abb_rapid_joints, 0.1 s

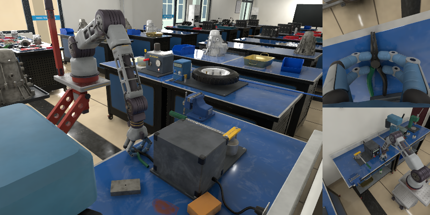R joints 99 63 91 0 25 -86, 90 -587 820, 0 0 -100, 97 -22 0, 11, tips 18 -16 129, 18 11 130, -18 21 130, -18 -22 130. Torso joints 555. Camera -492 -1247 1456, 68 60 -41, 67 -74 2
MoveAbsJ [99.5,63.0,91.5,-0.1,25.4,-86.4], vmax, fine, tool0;
g_MoveTo 11.1;
Set_thumb [18.0,-16.2,129.4];
Set_index [18.4,11.0,129.6];
Set_middle [-18.4,20.9,129.9];
Set_ring [-18.4,-22.3,129.8];
Set_torso [555.0];

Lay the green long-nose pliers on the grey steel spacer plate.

MoveAbsJ [99.5,62.4,91.8,-0.2,25.6,-86.4], vmax, fine, tool0;
g_MoveTo 0.0;
Set_thumb [18.1,-9.5,125.4];
Set_index [18.4,-1.2,122.3];
Set_middle [-18.4,8.0,123.5];
Set_ring [-18.4,-8.9,123.1];
